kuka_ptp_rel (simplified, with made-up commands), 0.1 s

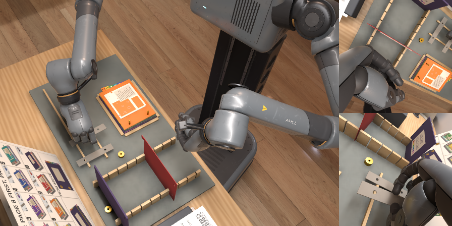R joints 29 53 -43 101 74 -53 -27, 558 -167 58, 0 0 -100, 45 89 0, 5, tips 17 30 108, 25 60 109, 6 44 69, -13 41 62. L joints 30 57 -23 125 99 -91 111, 432 85 257, -50 -79 -36, -34 -20 92, 5, tips 17 -36 124, 24 -58 124, 6 -58 124, -14 -58 121. Torso joints 729. Camera 903 357 1091, -47 -31 -83, -63 77 6

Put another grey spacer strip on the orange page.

R: PTP_REL {A1 -1.74, A2 1.27, A3 0.16, A4 3.81, A5 -2.06, A6 0.28, A7 2.99}
R: GRIP(0.0)
